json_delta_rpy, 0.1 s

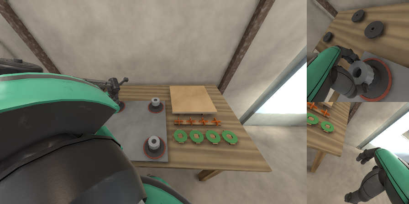R 400 -339 216, 1 1 -100, 91 42 1, 84, tips 15 -3 124, 24 96 125, 6 96 125, -10 40 66, -22 39 59. L 255 666 66, 0 0 -100, 17 -99 0, 50, tips 16 -14 124, 23 -80 125, 6 -79 125, -10 -42 56, -22 -42 51. Base. Head 45 42. Camera 86 56 585, 48 53 -70, 71 -71 -5

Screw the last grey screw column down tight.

{"left": {"position": {"x": 0.9, "y": 0.1, "z": 0.0}, "rotation": {"roll": 0.0, "pitch": 0.1, "yaw": -2.6}, "grip": 0.36}}
